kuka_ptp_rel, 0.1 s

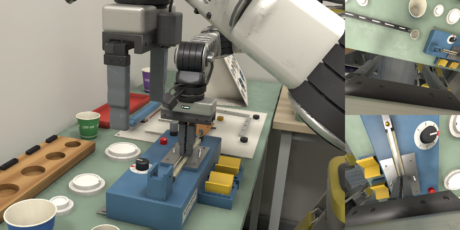R joints 80 9 -89 105 -100 92 5, 336 37 902, 0 0 -100, 100 0 0, 5. L joints 158 85 -127 116 -71 116 -147, 302 394 1112, 0 0 -100, 0 -100 0, 110. Torso joints 405. Base. Camera 122 837 1261, 28 -90 -32, -95 -31 4

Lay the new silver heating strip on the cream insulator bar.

R: GRIP(19.7)
